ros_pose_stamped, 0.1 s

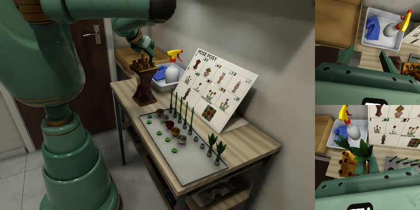R 456 -95 1093, 68 17 -71, 25 -97 1, 11. L 566 262 1162, 38 -4 -93, -12 -99 0, 70. Base. Camera -7 -906 1393, 45 72 -53, 85 -52 1
right_pose: {position: {x: 0.4556, y: -0.0954, z: 1.0925}, orientation: {x: -0.918, y: -0.118, z: -0.378, w: 0.042}}
right_gripper: {position: 0.0108}
left_pose: {position: {x: 0.5657, y: 0.2618, z: 1.1618}, orientation: {x: 0.979, y: -0.058, z: 0.193, w: 0.011}}
left_gripper: {position: 0.0703}
base: {forward: 0.0000, left: 0.0000, turn_left: 0.000}

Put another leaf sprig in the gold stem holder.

right_pose: {position: {x: 0.4515, y: -0.0738, z: 1.0898}, orientation: {x: -0.917, y: -0.118, z: -0.378, w: 0.043}}
right_gripper: {position: 0.0000}
left_pose: {position: {x: 0.5657, y: 0.2615, z: 1.1617}, orientation: {x: 0.979, y: -0.058, z: 0.193, w: 0.011}}
base: {forward: 0.0002, left: 0.0001, turn_left: 0.000}
